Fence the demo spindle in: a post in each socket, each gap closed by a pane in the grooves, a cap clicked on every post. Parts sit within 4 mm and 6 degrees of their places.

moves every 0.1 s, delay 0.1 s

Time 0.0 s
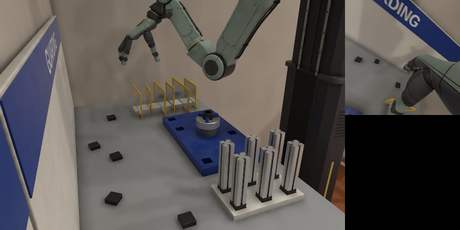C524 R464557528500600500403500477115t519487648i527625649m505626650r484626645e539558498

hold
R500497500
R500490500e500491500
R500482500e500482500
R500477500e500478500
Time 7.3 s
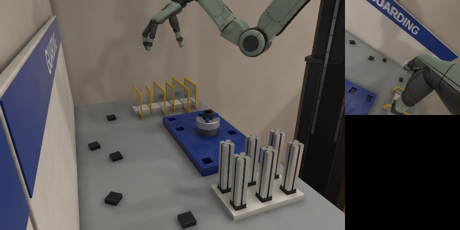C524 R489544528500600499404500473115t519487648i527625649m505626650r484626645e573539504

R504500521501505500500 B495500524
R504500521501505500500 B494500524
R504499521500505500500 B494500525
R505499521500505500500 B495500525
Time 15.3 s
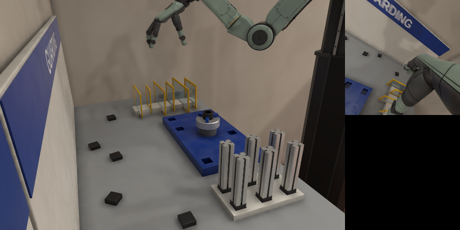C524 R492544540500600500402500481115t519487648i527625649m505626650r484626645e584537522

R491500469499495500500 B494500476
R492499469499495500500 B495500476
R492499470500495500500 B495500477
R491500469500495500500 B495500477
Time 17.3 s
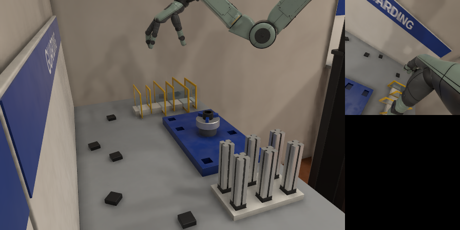C524 R491544537500600500402500479115t519487648i527625649m505626650r484626645e586536527

R495500483500497500500 B497500488
R496500484499497500500 B497500489
R497500484499498500500 B498500490
R497500485500498500500 B498500491
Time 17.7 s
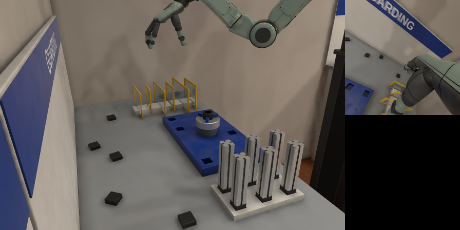C524 R491544536500600500402500478115t519487648i527625649m505626650r484626645e586536527

R496500487500498500500 B498500492
R497500489500498500500 B498500493
R498500490500498500500 B499500494
R498500491 B499500495
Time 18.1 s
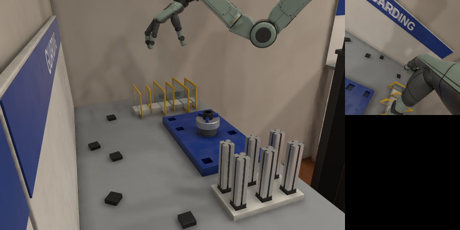C524 R491544535500600500403500478115t519487648i527625649m505626650r484626645e586536527

R498500492500499500500 B499500495
R499500493 B499500496
R499500494500499501500
R499500495 B500500499
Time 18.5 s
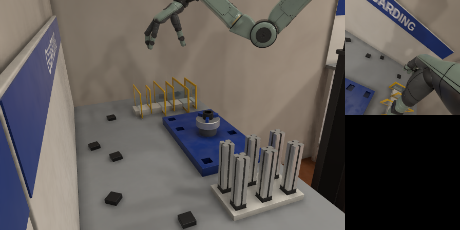C524 R491544534500600500403500477115t519487648i527625649m505626650r484626645e587536526

R500500496500499500500
R500500497
R499500498
hold
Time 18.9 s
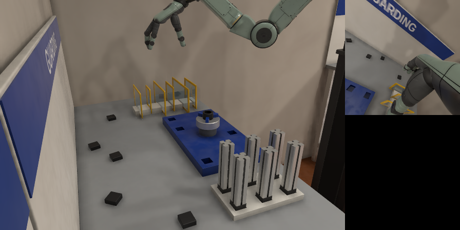C524 R491544533500600500403500477115t519487648i527625649m505626650r484626645e587536526

hold
R506502493t500501500i500499500m500499500r500499500
R512504485t500504501i500496501m500495500r500496500
R518506474500499500500t500507501i500493501m500492500r500492500
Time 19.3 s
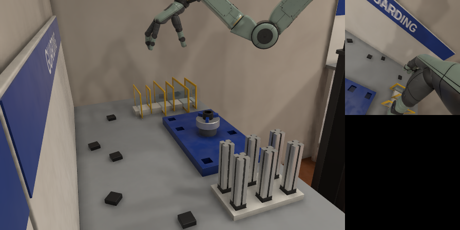C524 R492544531500600500403500477115t519488648i527624649m505625650r484626645e587536525

R524508465t500510501i500491501m500490500r500490500
R526510462t500511500i500489500m500490500r500489500
R526511463500499500500t500511500i500490500m500489500r500489500
R526510463t500511500i500490500m500489500r500489500
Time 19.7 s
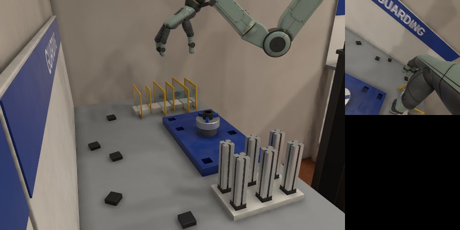C524 R503548516499600500403499476094t520500649i527612650m505613650r484613645e596543518

R526509464500499499500t500511500i500491500m500489500r500489500
R525510464t500511500i500490500m500489500r500489500
R524511465499499499500t500510500i500490500m500489500r500489500
R520508473t500510500i500490500m500490500r500495500
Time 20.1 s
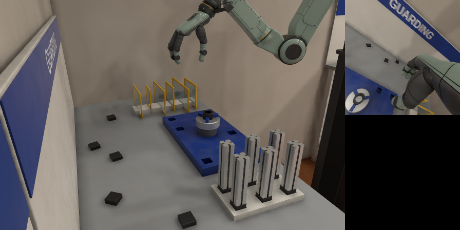C524 R515553498500600500403500475064t520515649i527598650m505597650r484598645e610550510

R514504482t500503500i500496500m500495500r500495500
R506502491500499500500t500502500i500496500m500497500r500496500
Rt500498500
Rt500506499i500495499m500498499
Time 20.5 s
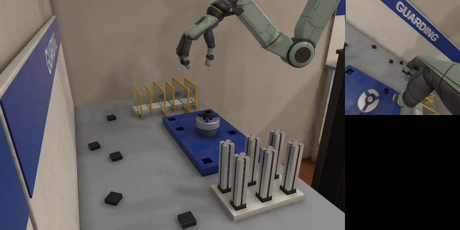C524 R519554493499600501404500474054t520519649i527592650m505592650r484592645e614551508

Rt500501500i500499500m500499500
R501500499t500503500i500498500m500499500
R505501493t500499500i500501500
R510503486
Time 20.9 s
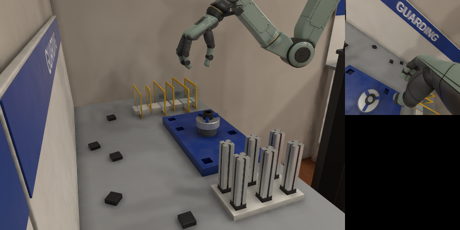C524 R520555491500600500404500474050t520521649i527590650m505590650r484591645e614552508

R516506477500499500500m500501500
R522509469500498500500i500501500
R525509466500498500500
R526509466
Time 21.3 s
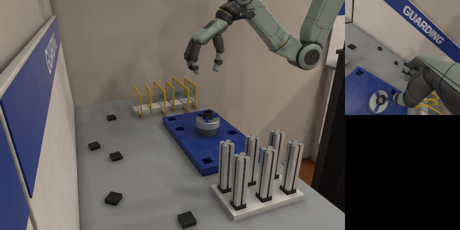C524 R529558479499600501404500472051t520521648i527591650m505591650r484591645e623554505

R525509466499498499500
R524509466t500501500
R523509467500498500500
R523509468500498500500
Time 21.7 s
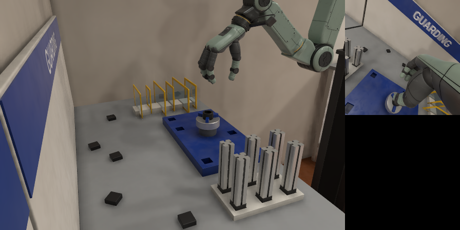C524 R540562464500600501405500469051t520521648i527591650m505591650r484591645e631556503

R518507475
R512504483
R506502491
hold
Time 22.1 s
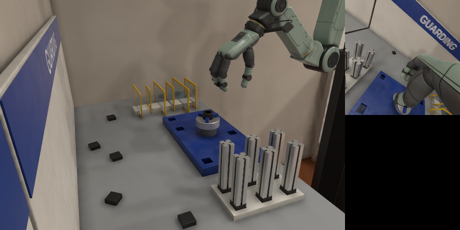C524 R546564456500600501405500469051t520522648i527591650m505591650r484591645e635556503

hold
hold
R504501493500499500500
R510503484
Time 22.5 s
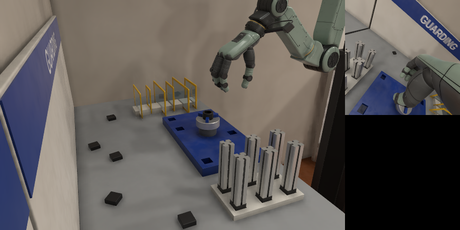C524 R546564455500600500405500468051t520522648i527591650m505591650r484591645e635556503

R516505475
R520505468
R522506464
R523506464
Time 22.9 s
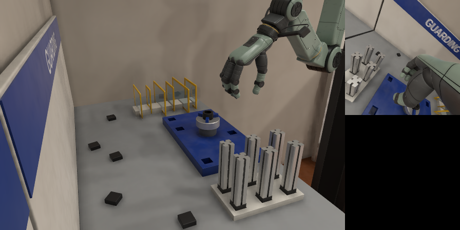C524 R554567441499600501405500468051t520522648i527591650m505591650r484591645e637556501

R523507464
R523508464499499499500
R522509466
R520511470
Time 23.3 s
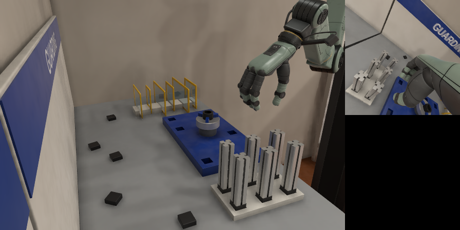C524 R564570426500600501405500467051t520522648i527591650m505591650r484591645e638556498

R514513480
R508513490
R503509497
hold
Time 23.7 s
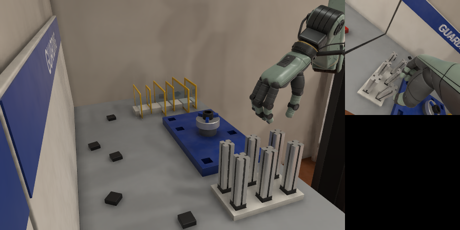C524 R569575420500600501406500467051t520522648i527591650m505591650r484591645e639556497

hold
hold
R500504499
R500510498
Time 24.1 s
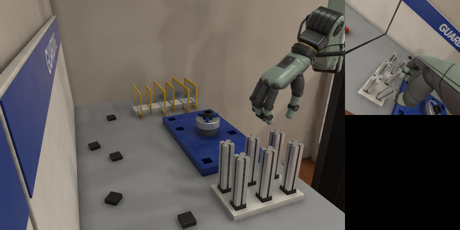C524 R569576419500600500406500467051t520522648i527591650m505591650r484591645e639556498

R500517497
R500522497
R501525497
R501525498
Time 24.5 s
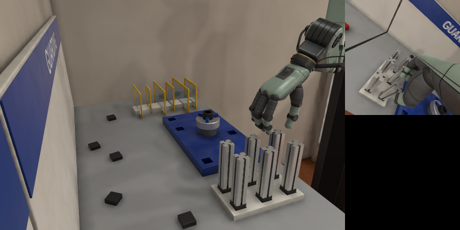C524 R569585418500600500406501467051t520522648i527591650m505591650r484591645e640556500

R500519499
R500512500
R500506501
hold
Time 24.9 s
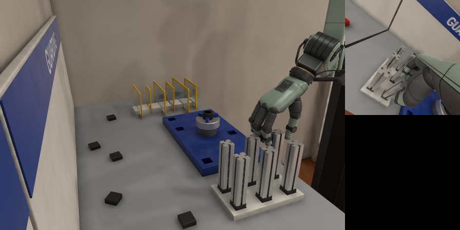C524 R569591418500600500406500467051t520522648i527591650m505591650r484591645e641557501

R500500500
hold
Rt500501500i500498500m500499500r500498500
Rt500505500i500495500m500495500r500495500
Rt500508500i500492500m500492500r500491500
Rt500511500i500490500m500489500r500490500
Rt500510500i500490500m500489500
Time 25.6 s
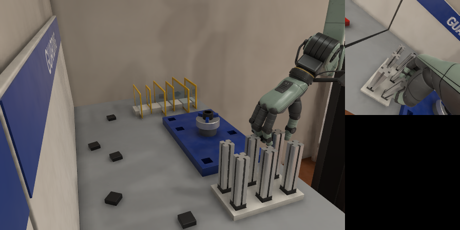C524 R569591418500600500406500467039t520527649i527585650m505585650r484585646e641557501

Rt500504500i500495500m500495500r500495500
Rt500499500i500496500m500496500r500496500
Rt500509498i500495499m500498499r500495500
Rt502521494i500489497m500495498r500496500
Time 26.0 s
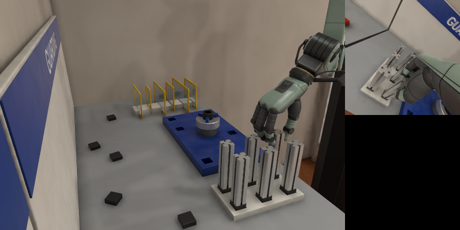C524 R569591418500600500406500467028t520531649i527578650m505578650r484578646e641557501

Rt503531490i500485495m500494497
Rt503527491m500493497
Rt502527491i499483495m500490497r500497500
Rt502525492
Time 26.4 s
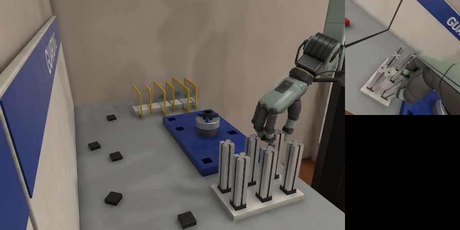C524 R569591418500600500406500467024t520535648i528578650m505579650r484574646e641557501

Rt502524492i499484495m501491497
Rt502522493i500485495m501492497
Rt502523493
R500497500t502527491i500483495m500490497
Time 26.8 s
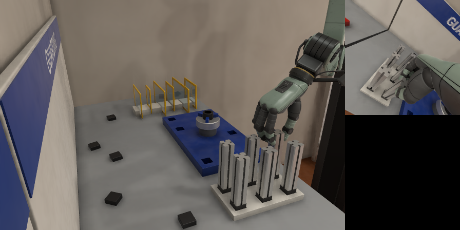C524 R569591418500600500406500467024t520534648i527578650m505578650r484572645e641557501

R499494500t503528490i499482494m500490496
R499489499
R500486500
R500484500
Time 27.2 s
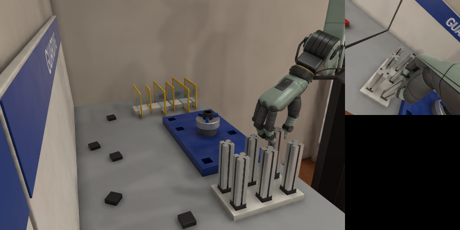C524 R569588418500600500406500467024t520535648i527578650m505578650r484572645e641556500

R499484500
R500484500
R501485500
R501488500
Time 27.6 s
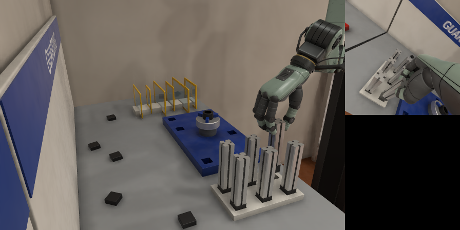C524 R569582418500600500406500467024t520535648i527578650m505578650r484572645e640556499

R500491500
hold
hold
hold
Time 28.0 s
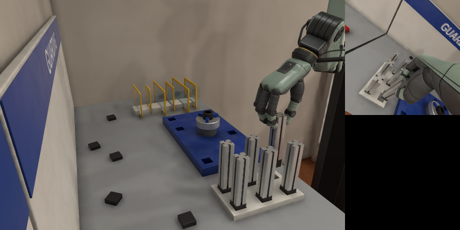C524 R569578418500600500406500467024t520535648i527578650m505578650r484572645e639556498

R498500507
R496500515
R493500526
R490500536
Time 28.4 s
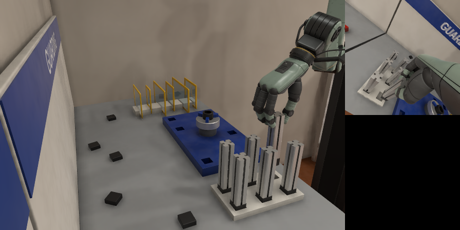C524 R568579421500600500406500467024t520535648i527578650m505578650r484572645e640556499

R488499542
R486498545
R486499545t502527491
R487499545
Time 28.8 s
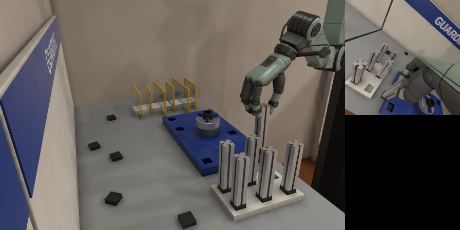C524 R562578441501600499406500467024t520535648i527578650m505578650r484572645e646557509

R486499545501500501500
R486499545
R486500546
R486500546
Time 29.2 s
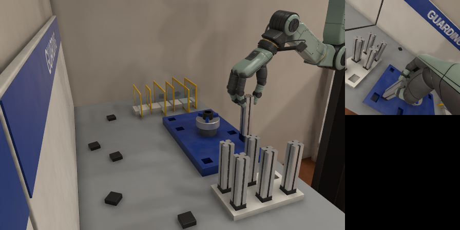C524 R556578461500600500406500467024t520535648i527578650m505578650r484572645e652557512

R487499546
R487499547
R487498546
R487498544
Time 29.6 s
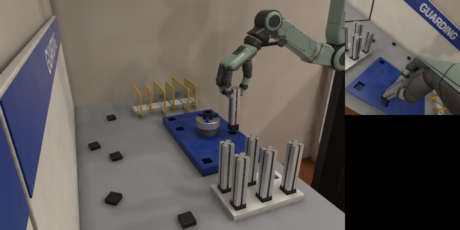C524 R550578482500600499406500467024t520535648i527578650m505578650r484572645e653557510

R487499545
R487500546
R486500546
R486500546
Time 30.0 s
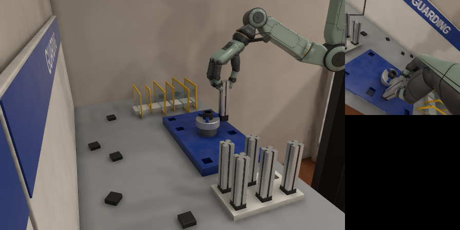C524 R544578502500600499406500467024t520535648i527578650m505578650r484572645e647557509

R486500546
R486501544
R488506540
R489510536t501527491
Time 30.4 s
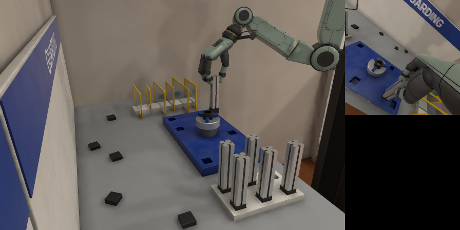C524 R537579522500600500406500467024t520535648i527578650m505578650r484572645e638557513

R492510526
R495508516
R498505507
hold
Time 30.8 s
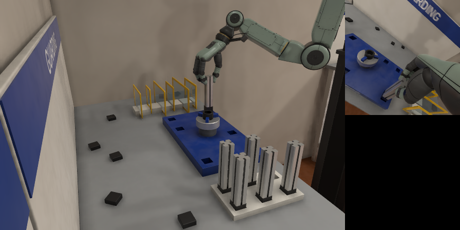C524 R534583532500600500406500467024t519535648i527578650m505578650r484572645e635556515

hold
hold
R501501500
R501503501499500501500
